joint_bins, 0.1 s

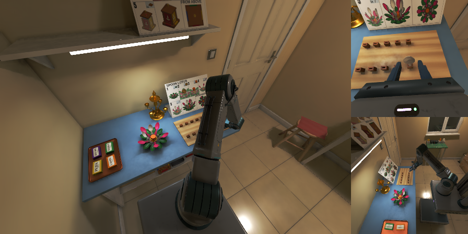R joints 37 57 -29 106 -75 -58 -143, 463 -418 901, 70 2 -71, 3 -100 0, 45. Torso joints 615. Base. Camera -3 117 1628, 63 -28 -72, -41 -91 0

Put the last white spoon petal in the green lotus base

128 131 129 126 130 129 128 103 128 128 128 128
